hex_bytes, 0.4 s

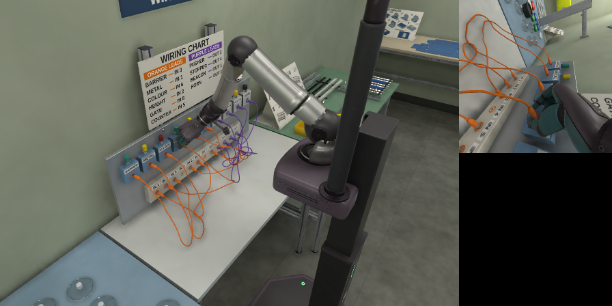R -202 814 1213, -47 81 34, -58 0 -81, 9, tips 16 30 124, 15 64 125, 7 44 68, -10 41 60, -21 39 55. Base. Camera 1055, 0 58 82, 100 0 0

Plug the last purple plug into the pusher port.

89F82C63B8167F47F0E5B7F07FF8068008008008017FD80D8018018247FB802821800800800
